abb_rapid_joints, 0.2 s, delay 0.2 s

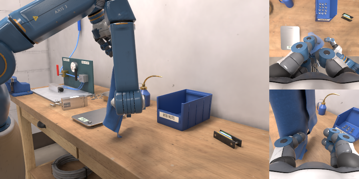R joints 57 34 -26 126 101 82 -86, 306 -487 153, 95 6 -29, 7 -100 0, 40, tips 0 -32 116, 15 31 118, -15 31 118. L joints -61 67 9 49 -29 56 125, 359 -430 345, 32 -39 -87, -66 -74 9, 0, tips 0 1 114, 22 -2 117, -22 0 115. Torso joints 287. Camera -481 -541 385, 97 4 -23, 4 -100 0
T_ROB_R: MoveAbsJ [56.8,34.3,-26.0,126.0,100.8,82.1,-85.6], vmax, fine, tool0;
T_ROB_R: g_MoveTo 40.3;
T_ROB_R: Set_thumb [0.0,-32.1,116.1];
T_ROB_R: Set_index [15.0,30.8,117.8];
T_ROB_R: Set_middle [-15.0,30.9,117.8];
T_ROB_L: MoveAbsJ [-61.3,66.7,9.3,48.6,-28.6,56.4,124.8], vmax, fine, tool0;
T_ROB_L: g_MoveTo 0.0;
T_ROB_L: Set_thumb [0.0,1.0,114.0];
T_ROB_L: Set_index [21.6,-2.5,116.6];
T_ROB_L: Set_middle [-21.9,0.5,114.9];
Set_torso [287.3];

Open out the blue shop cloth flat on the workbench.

T_ROB_R: MoveAbsJ [54.6,34.1,-24.6,126.8,103.7,80.2,-86.1], vmax, fine, tool0;
T_ROB_R: Set_thumb [0.0,-31.7,116.2];
T_ROB_R: Set_index [15.0,30.7,117.9];
T_ROB_R: Set_middle [-15.0,30.8,117.8];
T_ROB_L: g_MoveTo 0.2;
T_ROB_L: Set_thumb [0.0,-11.7,103.8];
T_ROB_L: Set_index [14.9,8.2,109.5];
T_ROB_L: Set_middle [-15.0,7.1,110.6];
